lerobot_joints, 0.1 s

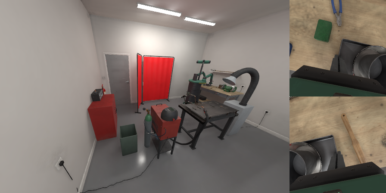R joints -2 61 18 80 -36 30 38, 629 -69 76, 25 1 -97, 3 -100 -1, 3. L joints -7 56 -6 87 8 23 -2, 623 177 78, 25 2 -97, 3 -100 -1, 3. Torso joints 814. Base. Camera -2664 -2354 850, 24 89 -39, 97 -26 2
{"right_j1.pos": -2.4, "right_j2.pos": 60.6, "right_j3.pos": 18.0, "right_j4.pos": 80.3, "right_j5.pos": -36.5, "right_j6.pos": 30.0, "right_j7.pos": 38.2, "right_grip.pos": 3, "left_j1.pos": -7.2, "left_j2.pos": 56.0, "left_j3.pos": -6.4, "left_j4.pos": 86.9, "left_j5.pos": 8.4, "left_j6.pos": 22.7, "left_j7.pos": -1.5, "left_grip.pos": 3, "t1.pos": 813.6, "forward.pos": 0.0, "left.pos": 0.0, "turn_left.pos": 0.0}

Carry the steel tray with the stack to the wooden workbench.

{"right_j1.pos": -3.4, "right_j2.pos": 63.5, "right_j3.pos": 17.3, "right_j4.pos": 77.0, "right_j5.pos": -36.7, "right_j6.pos": 29.9, "right_j7.pos": 38.3, "right_grip.pos": 0, "left_j1.pos": -6.2, "left_j2.pos": 58.8, "left_j3.pos": -5.8, "left_j4.pos": 84.3, "left_j5.pos": 8.5, "left_j6.pos": 22.0, "left_j7.pos": -2.1, "left_grip.pos": 0, "t1.pos": 813.9, "forward.pos": 0.1, "left.pos": -0.1, "turn_left.pos": 0.0}
